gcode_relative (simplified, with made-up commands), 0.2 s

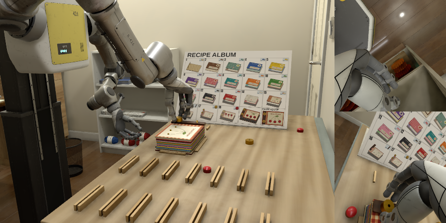R 575 -44 922, 1 -1 -100, 36 93 0, 27, tips 15 29 134, 26 72 136, 7 73 135, -11 43 71. L 275 232 752, 94 0 -34, 34 1 94, 14, tips 16 -36 134, 25 -66 136, 6 -66 135, -11 -67 131. Base. Camera 915 -982 1198, -36 90 -25, 93 37 -4

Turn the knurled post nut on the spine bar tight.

T1 G91 G1 X0.2 Y-0.3 Z0.3 A0.1 B-0.1 C22.3 S27.7
T2 G91 G1 X0.0 Y0.0 Z0.0 A0.0 B0.0 C0.0 S14.1
